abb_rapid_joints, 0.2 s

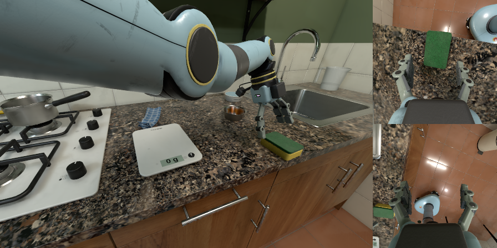R joints 68 12 47 -1 -106 12, 672 -390 156, 12 -13 -98, -39 -92 7, 104. L joints 65 -18 30 16 -91 -111, 624 -49 56, -6 -40 -91, -80 57 -20, 92. Torso joints 494. Head 24 29. Camera 155 37 289, 80 36 -48, 41 -91 0
T_ROB_R: MoveAbsJ [68.1,11.9,46.6,-1.3,-105.8,11.5], vmax, fine, tool0;
T_ROB_R: g_MoveTo 104.0;
T_ROB_L: MoveAbsJ [65.2,-18.2,29.6,16.0,-91.2,-110.8], vmax, fine, tool0;
T_ROB_L: g_MoveTo 91.6;
Set_torso [494.0];
Set_head [24.2,28.7];

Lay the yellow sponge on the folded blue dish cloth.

T_ROB_R: MoveAbsJ [68.1,11.9,46.7,-1.3,-105.9,11.6], vmax, fine, tool0;
T_ROB_L: MoveAbsJ [64.5,-18.9,27.1,15.4,-88.0,-111.2], vmax, fine, tool0;
